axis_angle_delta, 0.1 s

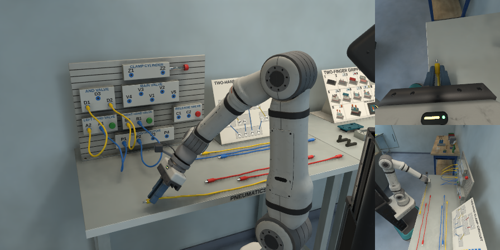R 447 -84 40, 53 36 -77, 56 -83 -1, 12. Base. Camera 149 679 606, 22 -90 -37, -97 -24 0

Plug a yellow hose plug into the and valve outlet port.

position: 2.6 -2.0 3.9; rotation: -0.06 0.11 -0.99 8.9; gripper: 0.0
base: 0.0 0.0 0.0
